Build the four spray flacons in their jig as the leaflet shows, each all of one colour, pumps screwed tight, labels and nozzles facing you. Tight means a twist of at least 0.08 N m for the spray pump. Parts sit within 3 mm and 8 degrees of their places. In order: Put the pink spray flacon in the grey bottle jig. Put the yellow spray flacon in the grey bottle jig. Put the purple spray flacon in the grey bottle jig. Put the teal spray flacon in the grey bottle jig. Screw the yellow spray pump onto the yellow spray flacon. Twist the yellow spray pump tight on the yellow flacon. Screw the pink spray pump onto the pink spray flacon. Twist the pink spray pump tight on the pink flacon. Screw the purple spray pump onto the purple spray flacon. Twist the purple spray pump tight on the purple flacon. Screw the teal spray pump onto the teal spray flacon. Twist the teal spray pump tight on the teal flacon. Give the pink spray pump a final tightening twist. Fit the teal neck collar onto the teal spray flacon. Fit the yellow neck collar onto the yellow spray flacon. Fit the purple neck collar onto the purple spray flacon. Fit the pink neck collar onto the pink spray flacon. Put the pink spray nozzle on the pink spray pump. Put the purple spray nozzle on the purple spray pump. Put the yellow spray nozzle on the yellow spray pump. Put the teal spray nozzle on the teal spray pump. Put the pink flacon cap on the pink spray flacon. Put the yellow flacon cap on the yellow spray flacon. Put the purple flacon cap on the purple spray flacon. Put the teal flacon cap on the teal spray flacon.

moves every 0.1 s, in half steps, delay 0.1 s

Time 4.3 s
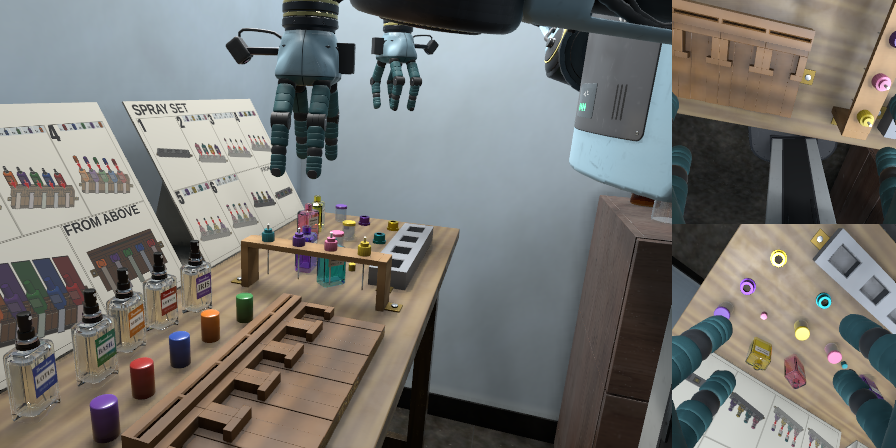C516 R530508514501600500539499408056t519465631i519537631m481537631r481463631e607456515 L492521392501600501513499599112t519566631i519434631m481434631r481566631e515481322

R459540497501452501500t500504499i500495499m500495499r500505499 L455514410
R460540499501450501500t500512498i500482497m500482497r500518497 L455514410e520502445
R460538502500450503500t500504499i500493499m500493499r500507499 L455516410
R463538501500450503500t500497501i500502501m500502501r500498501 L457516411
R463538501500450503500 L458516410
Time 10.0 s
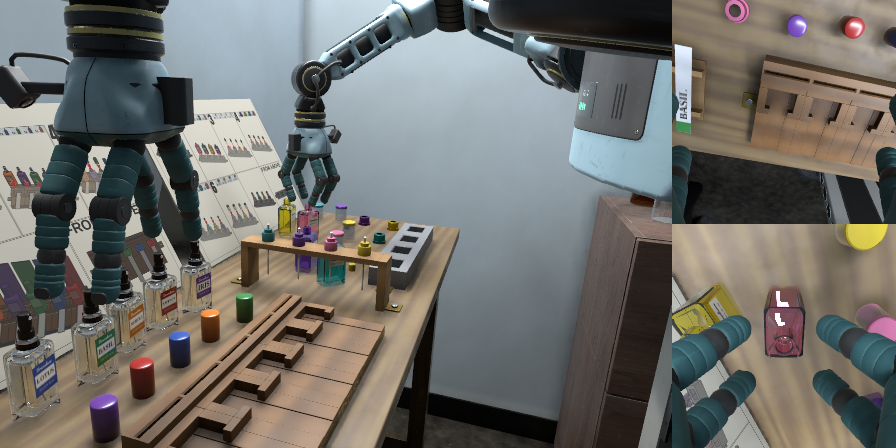C516 R489553492500600500580501440035t519474631i519526631m481526631r481474631e555459501 L464531340501600500513500599112t519566631i519434631m481434631r481566631e526486296

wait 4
R501506499
R500514500
R501524501
R504532501
R506538503
R504538501
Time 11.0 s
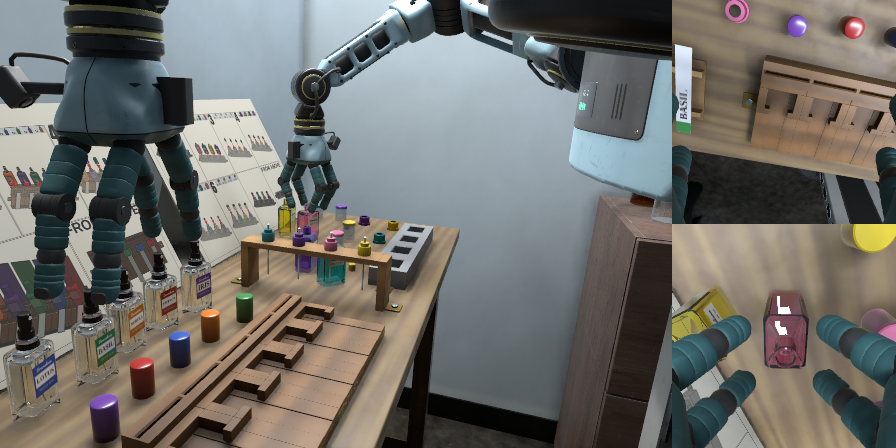C516 R489557492500600500580501440035t519474631i519526631m481526631r481474631e554461501 L464531340501600500513500599112t519566631i519434631m481434631r481566631e526486296

R503534503
R501526501
hold
R503506500
hold
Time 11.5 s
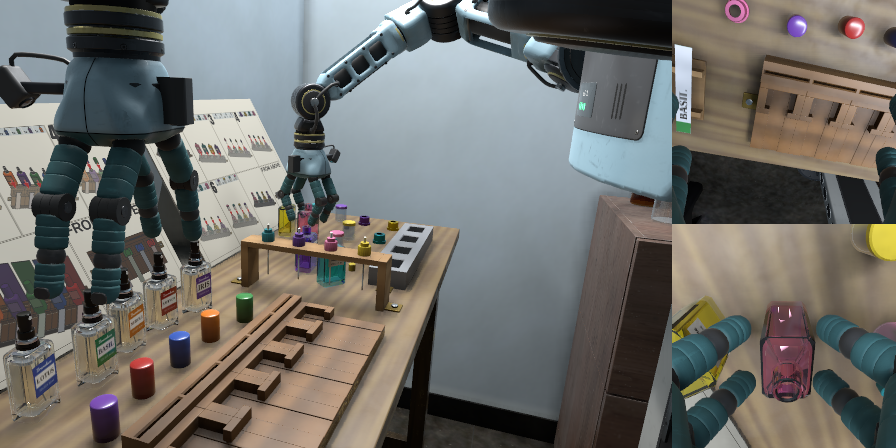C516 R489563492500600500580501440035t519474631i519526631m481526631r481474631e552464501 L464531340501600500513500599112t519566631i519434631m481434631r481566631e526486296

hold
hold
Rt500505500i500496500m500496500r500504500
hold
Rt500505500i500496500m500496500r500504500
Rt500505500i500496500m500496500r500504500
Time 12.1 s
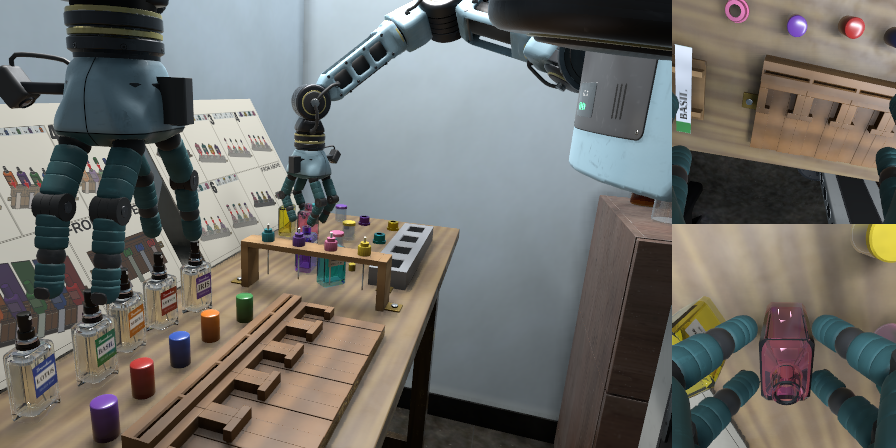C516 R489563492500600500580501440028t519479631i519523631m481523631r481477631e552464501 L464531340501600500513500599112t519566631i519434631m481434631r481566631e526486296

Rt500505500i500496500m500496500r500504500
Rt500501500i500501500m500496500r500504500
Rt500503499i500495499m500495499r500504499
Rt500509496i500485495m500486495r500513495
Rt500515494i500476491m500478491r500521491
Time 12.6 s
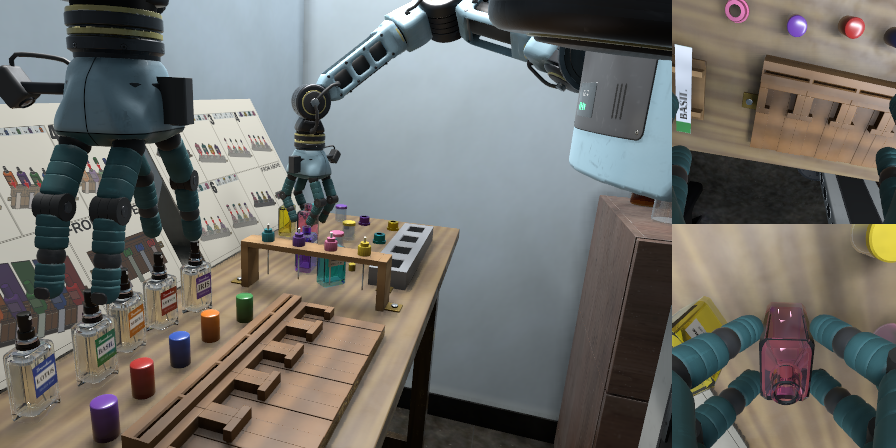C516 R489563492500600500580501440024t519481631i519521631m481521631r481480631e552464501 L464531340501600500513500599112t519566631i519434631m481434631r481566631e526486296

Rt500516494i500475490m500476490r500523490
Rt500514494i500476490m500477490r500523490
hold
hold
R503486500t499513495m500477490
R503474500
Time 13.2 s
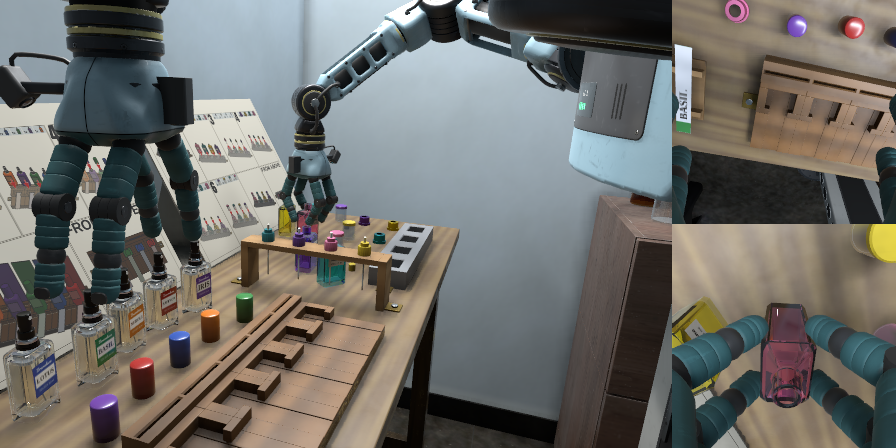C516 R489563492500600500580501440019t519484630i519519631m481519631r481481630e552464501 L464531340501600500513500599112t519566631i519434631m481434631r481566631e526486296

R504454498
R507440495
R518434478499498501500
R532438459500494500500e533472511
R551454433500488500500e535478516
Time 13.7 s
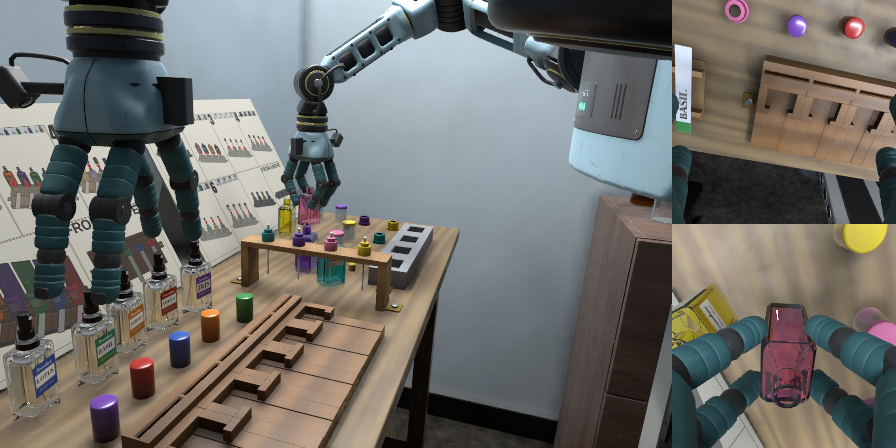C516 R491553491499600500580501440019t519484630i519519631m481519631r481481630e555459501 L464531340501600500513500599112t519566631i519434631m481434631r481566631e526486296

R566472414500484500500
R577484399499482499500e524484509
R581488395499480499500e517488508
R582492393499480499500
R579496394499480499500e500494497
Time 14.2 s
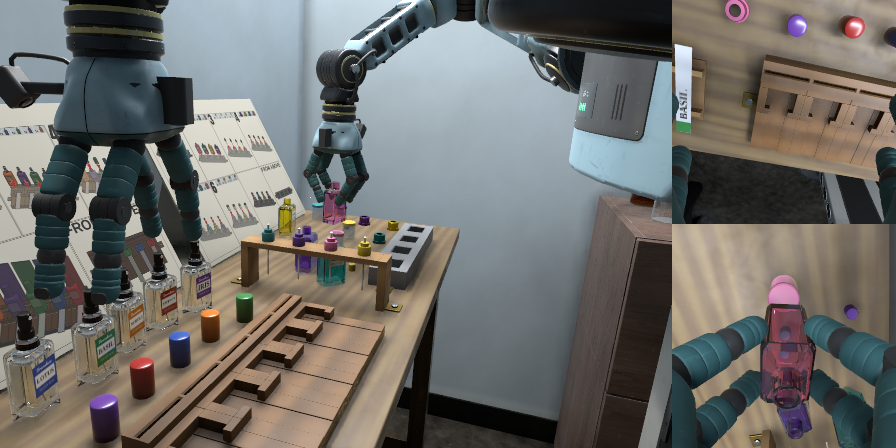C516 R504548472499600501586501449019t519484630i519519631m481519631r481481630e562454504 L464531340501600500513500599112t519566631i519434631m481434631r481566631e526486296

R582498393499480499500e493498493
R584498395499480499500e488500489
R584496398499480499500e483506489
R581498403499480499500
R564512425499484499500
